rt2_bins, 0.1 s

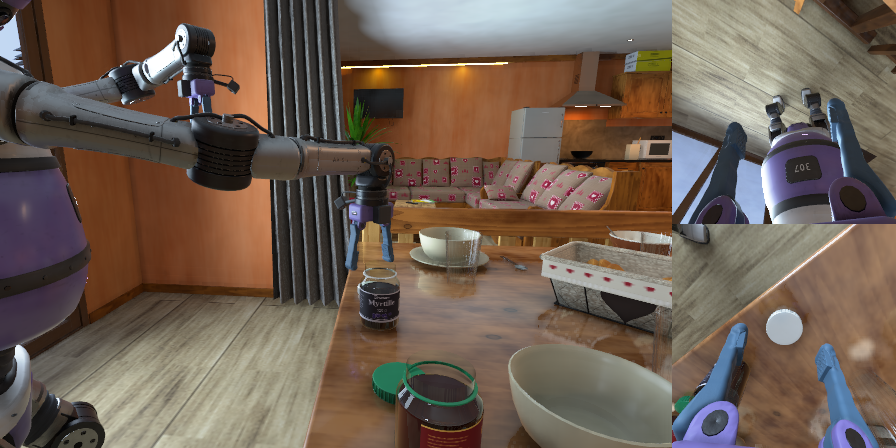R 655 -391 76, 0 0 -100, 100 -8 0, 85. L 445 -11 342, 0 0 -100, 0 -100 0, 100. Camera 119 -955 317, 60 77 -21, 79 -62 0

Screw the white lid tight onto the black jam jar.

0 128 127 120 128 128 128 38 128 128 128 128 128 128 0
